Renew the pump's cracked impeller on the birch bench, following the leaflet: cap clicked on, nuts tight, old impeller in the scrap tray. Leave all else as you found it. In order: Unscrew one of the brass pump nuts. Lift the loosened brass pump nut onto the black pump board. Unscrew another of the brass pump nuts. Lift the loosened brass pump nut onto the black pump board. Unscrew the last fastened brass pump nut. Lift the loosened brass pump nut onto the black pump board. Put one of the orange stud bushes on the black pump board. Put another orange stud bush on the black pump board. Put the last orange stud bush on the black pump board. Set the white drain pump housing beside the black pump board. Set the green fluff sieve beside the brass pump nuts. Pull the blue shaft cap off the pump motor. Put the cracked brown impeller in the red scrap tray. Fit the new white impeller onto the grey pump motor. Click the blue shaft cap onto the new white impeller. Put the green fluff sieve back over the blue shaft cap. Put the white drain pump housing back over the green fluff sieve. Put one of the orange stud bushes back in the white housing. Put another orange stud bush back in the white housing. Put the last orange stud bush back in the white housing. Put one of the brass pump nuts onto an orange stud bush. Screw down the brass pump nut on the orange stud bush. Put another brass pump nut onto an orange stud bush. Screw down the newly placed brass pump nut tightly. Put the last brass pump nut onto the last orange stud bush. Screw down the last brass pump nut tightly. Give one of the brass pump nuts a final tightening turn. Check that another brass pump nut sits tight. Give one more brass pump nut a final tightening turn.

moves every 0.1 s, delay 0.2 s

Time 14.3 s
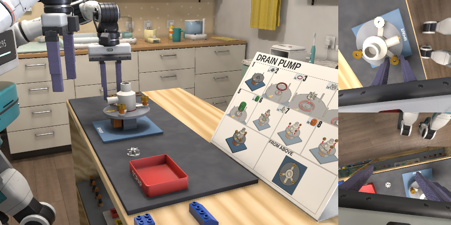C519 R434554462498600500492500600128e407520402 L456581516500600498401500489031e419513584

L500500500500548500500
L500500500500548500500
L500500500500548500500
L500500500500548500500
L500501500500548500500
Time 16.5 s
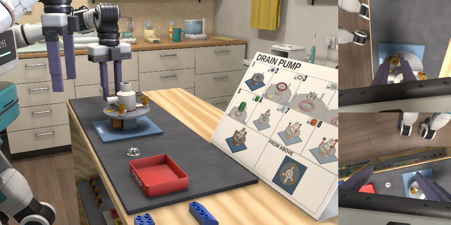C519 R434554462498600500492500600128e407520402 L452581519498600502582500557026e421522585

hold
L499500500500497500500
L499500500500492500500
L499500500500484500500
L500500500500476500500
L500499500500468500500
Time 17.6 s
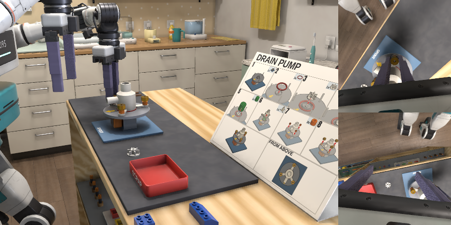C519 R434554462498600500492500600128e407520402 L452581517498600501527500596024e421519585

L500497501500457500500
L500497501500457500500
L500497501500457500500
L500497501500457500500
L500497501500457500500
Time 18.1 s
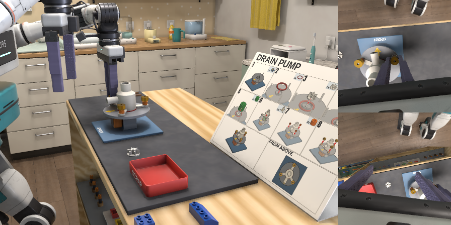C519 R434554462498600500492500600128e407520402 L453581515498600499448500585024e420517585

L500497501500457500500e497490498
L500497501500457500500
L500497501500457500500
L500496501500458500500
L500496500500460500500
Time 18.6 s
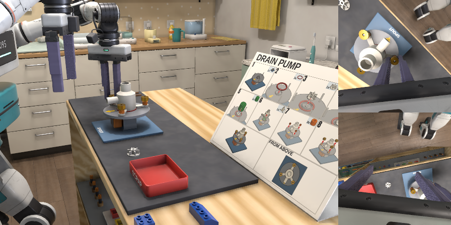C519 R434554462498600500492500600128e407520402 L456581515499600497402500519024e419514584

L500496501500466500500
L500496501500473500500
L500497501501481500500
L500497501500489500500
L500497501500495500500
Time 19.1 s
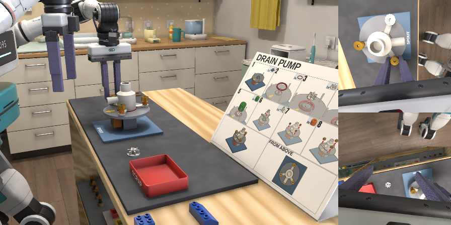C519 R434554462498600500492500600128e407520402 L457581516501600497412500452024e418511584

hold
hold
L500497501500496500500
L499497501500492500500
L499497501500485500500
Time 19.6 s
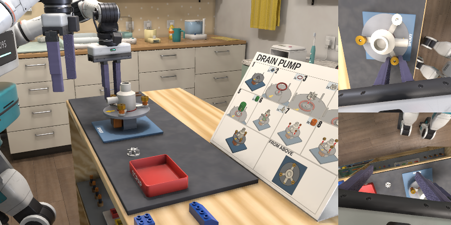C519 R434554462498600500492500600128e407520402 L457581517501600498418500443024e418511584

L499497501500477500500
L499497501500469500500e497491497
L499497501500462500500
L499497501500459501500
L499497501500458501500
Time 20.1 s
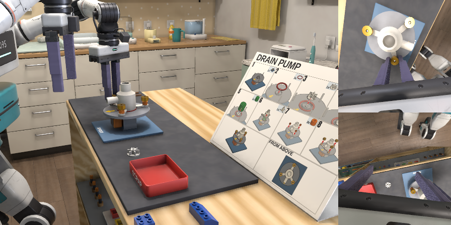C519 R434554462498600500492500600128e407520402 L457581518502600498443500418024e417509583

L499497501501457500500
L500497501501457500500
L500497501500458500500
L500497501500458500500
L499497501500457500500e495487495
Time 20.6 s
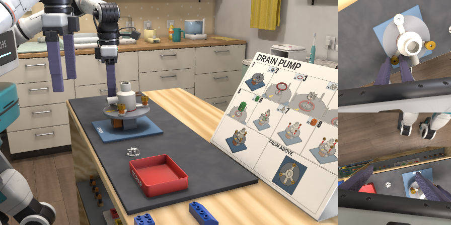C519 R434554462498600500492500600128e407520402 L457581520502600500521500402024e416505582

L499497501501457500500
L499497501501457500500
L499497501500458500500
L499497501500458500500
L499497501501458500500
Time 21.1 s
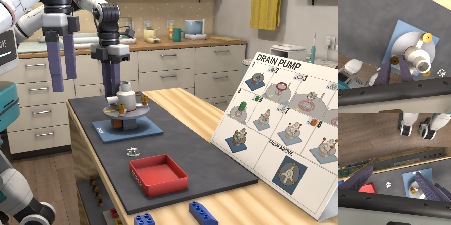C519 R434554462498600500492500600128e407520402 L455581521501600502586500448023e413499580

L499497500501459500500
L499498500500460501500
L499498500500466501500
L499498500500473500500e493490491
L499498500500482500500e490486487
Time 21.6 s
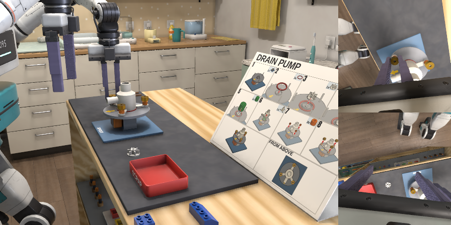C519 R434554462498600500492500600128e407520402 L453581520500600502597500525022e410495577

L500498500500489500500e490486485
hold
hold
L500498500500500500500
hold
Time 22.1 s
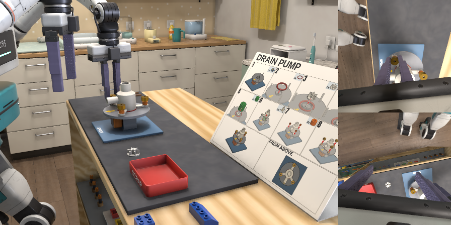C519 R434554462498600500492500600128e407520402 L452581519499600502584500554022e406489572

hold
L500499500
L501500501500500500515
L501501501500500500509
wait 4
L499500500
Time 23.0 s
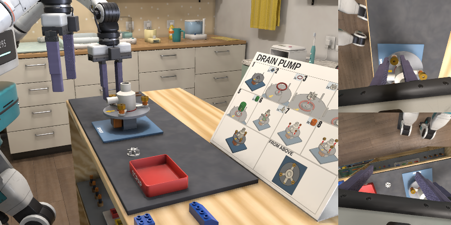C519 R434554462498600500492500600128e407520402 L452581519499600502584500554031e406489572

L499500500500504500500
L499500500500509500500
L499500500500518500500
L500500500500527500500
L500500500501536500500
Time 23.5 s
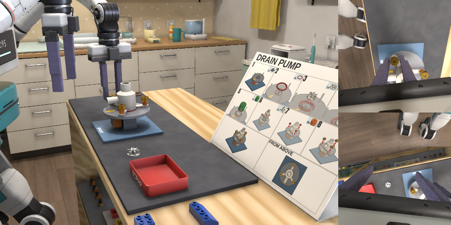C519 R434554462498600500492500600128e407520402 L452581520499600502589500545031e407490572

L500500500501543500500
L501500499500546500500
L500500499500547500500
L500500500500548500500
L500500500500549500500e505508506
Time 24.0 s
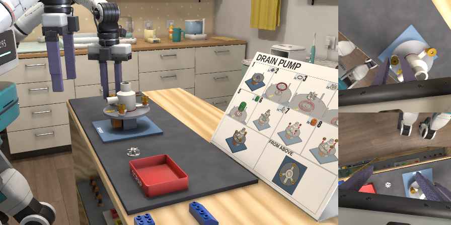C519 R434554462498600500492500600128e407520402 L454581521501600502595500470031e410494576

L499500500500549500500
L500500500500548500500
L500501500500548500500
L500500500500548500500
L500500500500548500500
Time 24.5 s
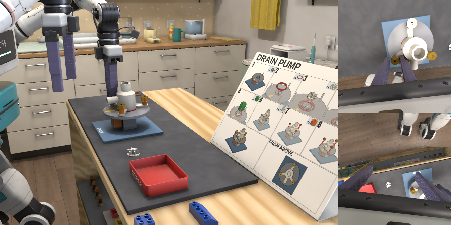C519 R433554462499600500492500600128e407520402 L456581520502600501532500405031e413500580

L500500500500548500500
L500500500500549500500
L500500500500549500500e503507502
L500500500500548500500
L500500500500548500500
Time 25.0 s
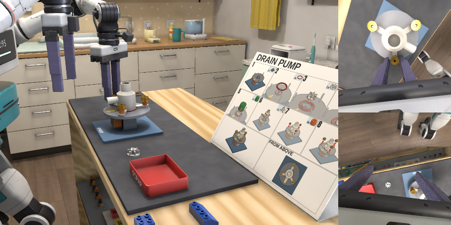C519 R434554462498600500492500600128e407520402 L457581518502600498443500418031e416506582

L500500500500548500500
L500500500500548500500
L500500500500549500500
L500500500500549500500e502505501
L500500500500548500500
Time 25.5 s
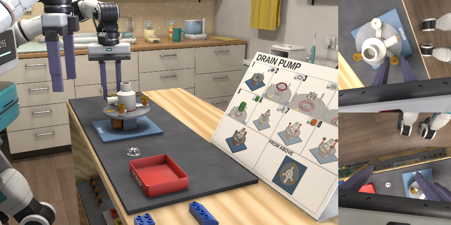C519 R434554462498600500492500600128e407520402 L456580516500600497400500497031e418510584

L500500500500548500500
L499501500500548500500
L500500500501548500500
L500500500501549500500
L500500500500549500500
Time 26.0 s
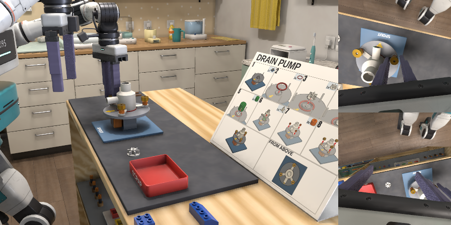C519 R434554462498600500492500600128e407520402 L453581516498600498438500579031e419514585

L500500500500548500500e501503500
L500500500500548500500
L500500499500548500500
L500501500500545500500
L500500500500538500500
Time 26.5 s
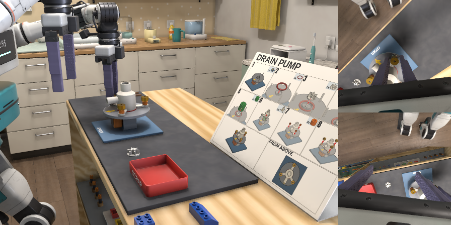C519 R433554462498600500492500600128e407520402 L452581517498600501527500596031e420517585

L500500500500531500500
L500500500500521500500
L500500500500513500500
hold
hold
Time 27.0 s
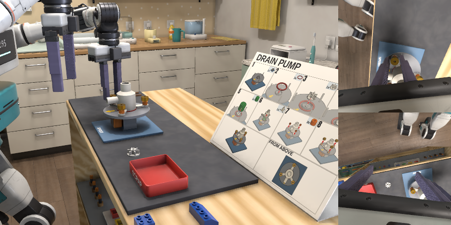C519 R434554462498600500492500600128e407520402 L452581519498600501576500565031e421520585

L500500500501500500500
L500500500501500500469
L500500500500500500500
hold
hold
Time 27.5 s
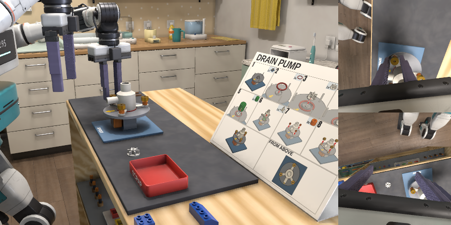C519 R434554462498600500492500600128e407520402 L452581519498600502578500563031e421520584

hold
hold
L500500500500498500500
L500500500500494500500
L500499500500486500500
L500499500500478500500
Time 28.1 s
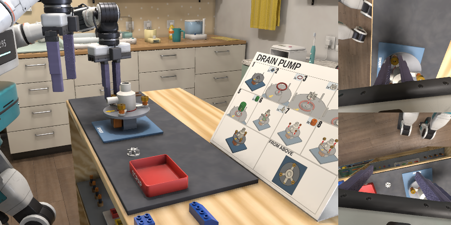C519 R434554462498600500492500600128e407520402 L452581519498600502576500565022e421520585

L500499500500469500500
L500498500500461500500e498492500
L500498500500455500500
L500498500500453500500
L500497500500452500500
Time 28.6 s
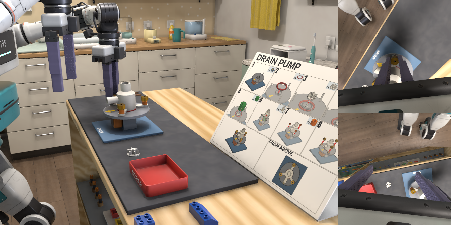C519 R434554462498600500492500600128e407520402 L452581517498600501530500596022e420518585

L500497500500452500500
L500497501500452500500
L500497501500452500500e497490499
L500497501500452500500
L500497501500452500500
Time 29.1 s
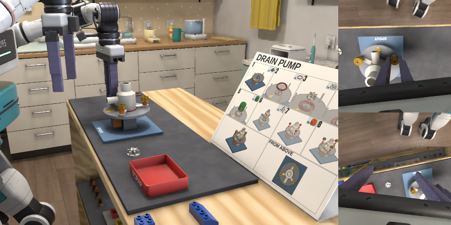C519 R434554462498600500492500600128e407520402 L453581515498600498442500581022e420515584

L500497501501451500500
L500497501501451500500
L500497501500452500500e496489498
L500497501500452500500
L500497501501452500500
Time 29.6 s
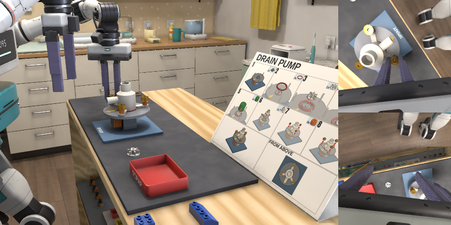C519 R434554462498600500492500600128e407520402 L456581515500600497400500501022e418511584

L500497501501452500500
L499497501500452500500
L499497501500452500500
L500497501500452500500
L500497501500452500500e495487495
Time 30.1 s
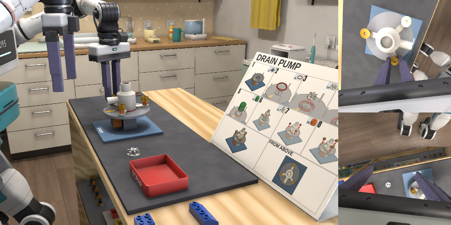C519 R434554462498600500492500600128e407520402 L457580517502600498439499421022e417507583

L500497501500451500500
L500497501500451500500
L499497501500452500500
L499497501500452500500
L500497500500463500500
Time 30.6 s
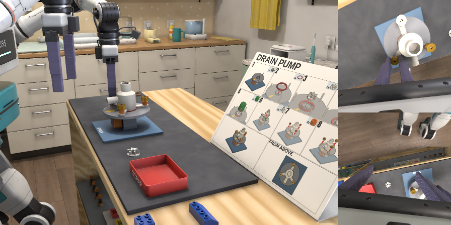C519 R434554462498600500492500600128e407520402 L457580520503600500527499404022e414501581

L500497500500483500500
hold
hold
L500497500500479500500
L499497500500459500500e493489492
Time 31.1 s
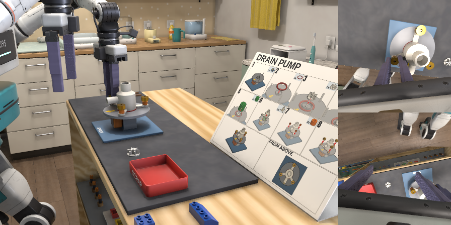C519 R434554462498600500492500600128e407520402 L456580521502600501565499424022e413498579

L500497500500454500500
L500497500500455500500
L500497500500461500500
L500497500500469500500
L500497500500479500500
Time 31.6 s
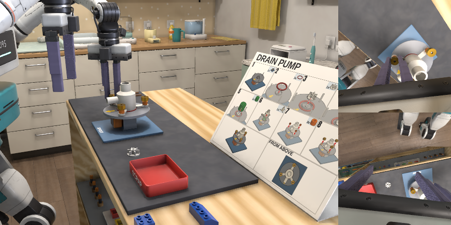C519 R434554462498600500492500600128e407520402 L454580521501600502599500487022e410494576

L500497500500488500500
L500497500500494500500
hold
hold
L500498500
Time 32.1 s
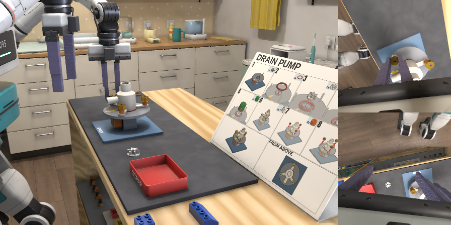C519 R434554462498600500492500600128e407520402 L453580520500600502599500516022e408492574

L499499500500501500515
L499499500500501500509
hold
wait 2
L500501501500504501500
L500501501500509500500
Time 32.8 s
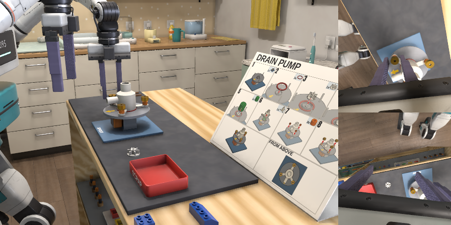C519 R433554462499600500492500600128e407520402 L453580520500600502599499515031e408492574

L500501500500517500500
L499501499500526500500
L500500499500536500500
L500500500500543500500
L500500500500546500500
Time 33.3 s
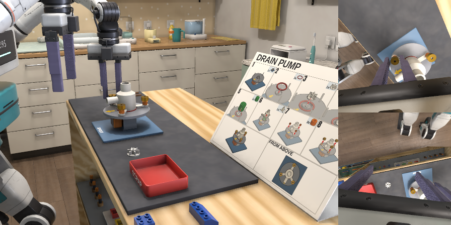C519 R433554462498600500492500600128e407520402 L453580521501600502599500489031e410494576

L500501500500547500500
L500501500500548500500e505507504
L499500500500548500500
L500500500500548500500
L500501500500548500500
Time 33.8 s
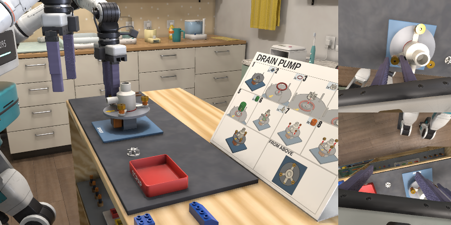C519 R434554462498600500492500600128e407520402 L456580521502600501555500416031e413499579

L501500500500548500500
L500500500500548500500
L500500500500548500500
L500500500500548500500
L500500499500548500500
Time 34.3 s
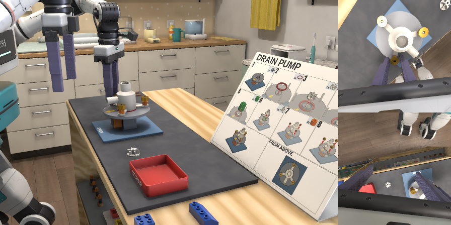C519 R433554462498600500492500600128e407520402 L457580518502600499466500406031e416505582

L500500500500548500500e502505502
L500500501500548500500
L500499501500548500500
L500500500500548500500
L500500499500548500500
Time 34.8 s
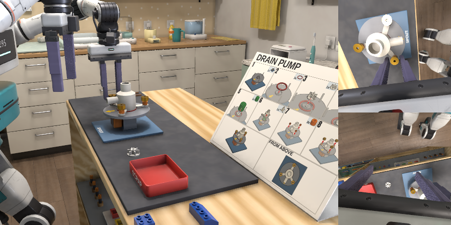C519 R434554462499600500492500600128e407520402 L457580516501600498404500471031e418509583

L500500500500548500500
L500501500500548500500
L500500500500548500500
L500500500500548501500e501504499
L500500500500548500500
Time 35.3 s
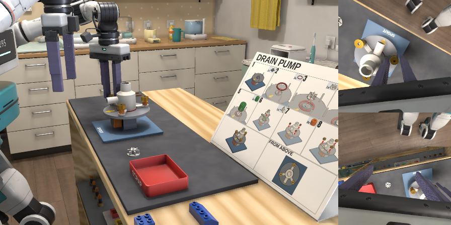C519 R434554462498600500492500600128e407520402 L454580515499600498420500560031e419514585

L500500500500548500500
L500500500501548500500
L500501500500548500500
L500500500500547500500
L499500500500545500500
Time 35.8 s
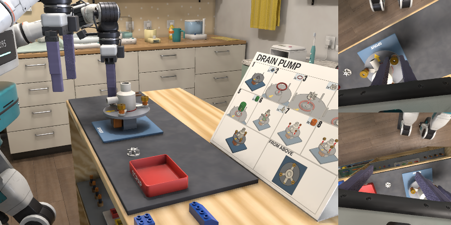C519 R433554462498600500492500600128e407520402 L452580517497600500500500600031e420517585

L499500499500539500500
L500500500500531499500
L500500500500521500500
L500500501500512500500
L500500500500505500500
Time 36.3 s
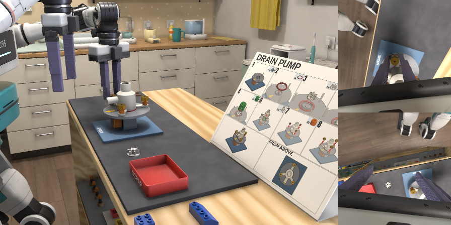C519 R434554462498600500492500600128e407520402 L452580519499600501570500571031e421520585

hold
hold
L500500500500500500469
hold
hold
hold
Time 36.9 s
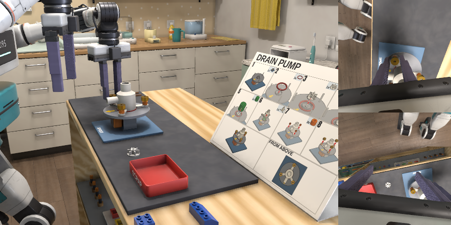C519 R434554462498600500492500600128e407520402 L452580519498600502578500563031e421520585

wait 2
L500500500500499500500
L500500500500496500500e499496499
L500500500500491500500
L500500500500482500500
L500499500500474500500
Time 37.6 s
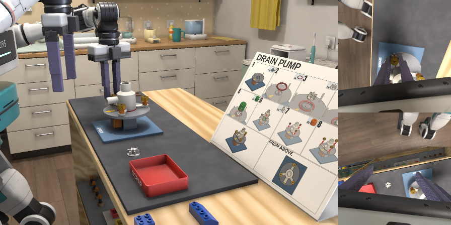C519 R434554462498600500492500600128e407520402 L452580519499600502576500565024e421520585

L500499500500465500500
L500499500500457500500
L500499500500454500500
L500498500500452500500
L500498500500452500500e498491499
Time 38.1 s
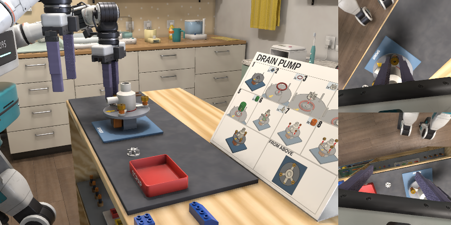C519 R434554462498600500492500600128e407520402 L452580517498600501529500596024e420518585

L501498501500452500500
L501498501500452500500
L501498501500452500500
L501498501500451500500
L501497501500451500500e497490498
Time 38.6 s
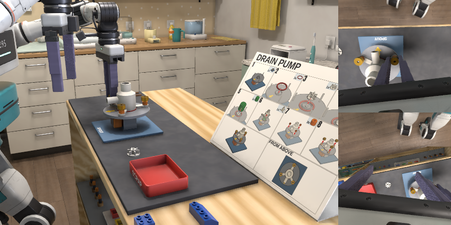C519 R434554462498600500492500600128e407520402 L453580515498600499442500581024e419515584

L500497501500452500500
L500497501500452500500
L500497501500452500500
L500497502500452500500
L499497502500452500500
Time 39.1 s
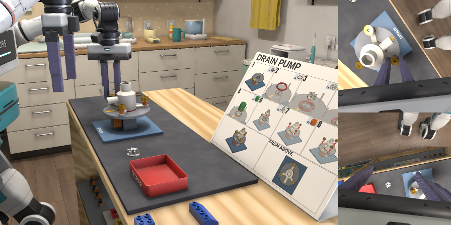C519 R434554462498600500492500600128e407520402 L456580515500600497400500502024e418511584

L499497502501452500500e495488497
L499497502501452500500
L499497501500451500500
L499497501500451501500
L499497501500452501500
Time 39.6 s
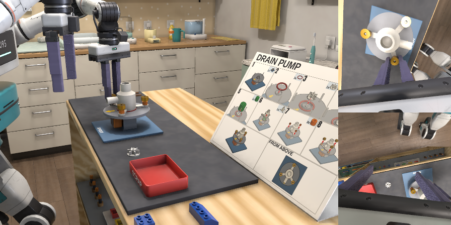C519 R434554462498600500492500600128e407520402 L458580517502600498439500421024e416506583

L499497501500452500500e494487495
L499497501500452500500
L499497500500452500500
L499496500500452500500
L499496500500452500500
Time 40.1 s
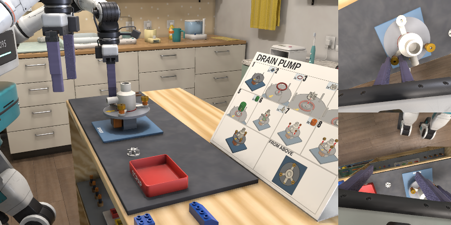C519 R434554462498600500492500600128e407520402 L457580520503600500527499404024e414501580

L499496500500455500500
L499496500500472500500
hold
hold
hold
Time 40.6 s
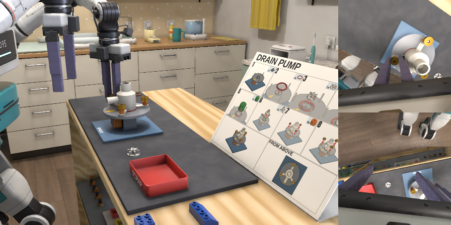C519 R434554462498600500492500600128e407520402 L455580521502600502588499452024e411496578

L499496500500481500500
L499496500500462500500e493489492
L500497500500462500500
L500497500500469500500
L500497500500479500500
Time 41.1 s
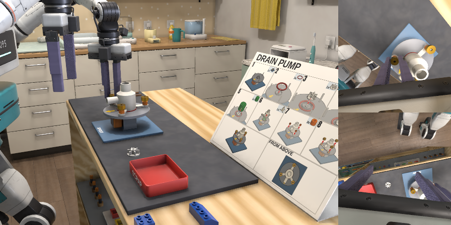C519 R434554462498600500492500600128e407520402 L454580521501600502598500479024e410494576

L500497499500488500500
L501497499500494500500
hold
hold
L500498500
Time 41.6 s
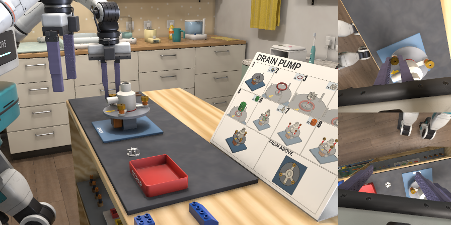C519 R434554462498600500492500600128e407520402 L453580520500600503599500515024e408492574

L500499499499500500514
L500500499500500500508
hold
hold
L500501501
hold
